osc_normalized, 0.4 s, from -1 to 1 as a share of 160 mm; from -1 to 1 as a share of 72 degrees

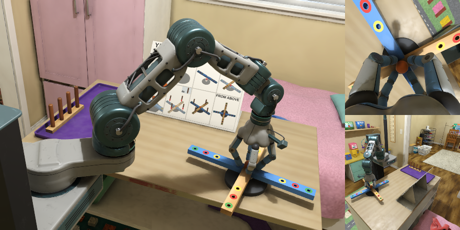R 409 -483 80, 0 0 -100, -13 99 1, 42, tips 0 -30 158, 31 0 158, 0 30 158, -30 0 158. Base. Camera -529 -485 773, 82 24 -51, 32 -95 7

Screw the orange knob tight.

[0.000, -0.002, -0.001, 0.001, -0.001, 0.039, 0.52, 0.000, 0.015, -0.001, -0.019, 0.000, 0.000, 0.000, -0.019, 0.000, 0.016, 0.000, 0.001, 0.000, 0.000, 0.000]
